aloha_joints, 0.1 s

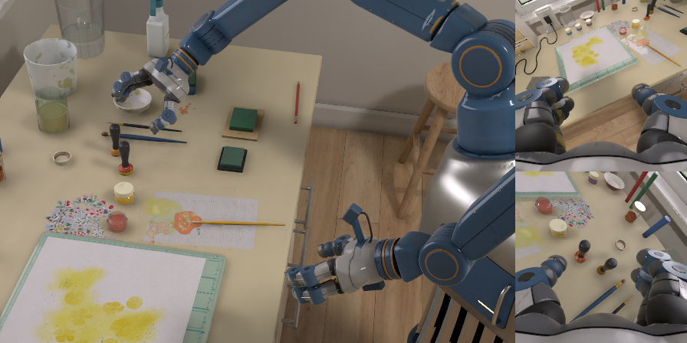R joints 69 53 9 66 -115 -41 128, 463 -676 124, 84 2 -55, 22 -93 30, 84, tips 0 -55 115, 15 52 117, -15 53 117. L joints -8 44 -1 116 113 32 -86, 517 -55 214, 43 -75 -50, -90 -41 -14, 76, tips 0 50 116, 15 -48 117, -15 -49 117. Torso joints 180. Camera 1175 610 1142, -49 -61 -63, -80 60 5
[-0.135, 0.767, -0.016, 2.021, 1.975, 0.560, -1.497, 0.66, 0.000, 0.050, 0.116, 0.015, -0.048, 0.117, -0.015, -0.049, 0.117, 1.200, 0.920, 0.157, 1.148, -2.007, -0.724, 2.226, 0.74, 0.000, -0.055, 0.115, 0.015, 0.052, 0.117, -0.015, 0.053, 0.117, 0.180]

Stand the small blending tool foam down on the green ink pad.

[-0.135, 0.767, -0.016, 2.021, 1.974, 0.560, -1.497, 0.66, 0.000, 0.050, 0.116, 0.015, -0.048, 0.117, -0.015, -0.048, 0.117, 1.131, 0.931, 0.046, 1.038, -2.113, -0.732, 2.343, 0.74, 0.000, -0.054, 0.115, 0.015, 0.053, 0.117, -0.015, 0.053, 0.117, 0.180]
